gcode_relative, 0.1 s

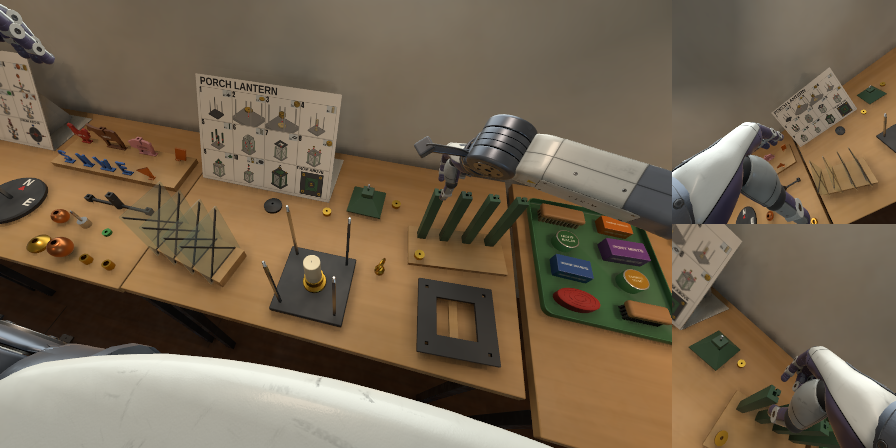R 599 -107 977, 0 0 -100, 99 10 0, 23, tips 15 20 125, 16 73 125, 6 43 74, -10 40 66, -22 40 59. L 358 485 1269, 0 0 -100, -100 0 0, 96, tips 15 12 123, 21 -106 124, 4 -106 125, -13 -107 122, -28 -104 102. Base. Head 14 55. Camera 120 17 1454, 56 14 -82, 24 -97 0

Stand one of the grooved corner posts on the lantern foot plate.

T1 G91 G1 X0.2 Y-0.4 Z-4.5 A0.0 B0.0 C0.0 S22.7
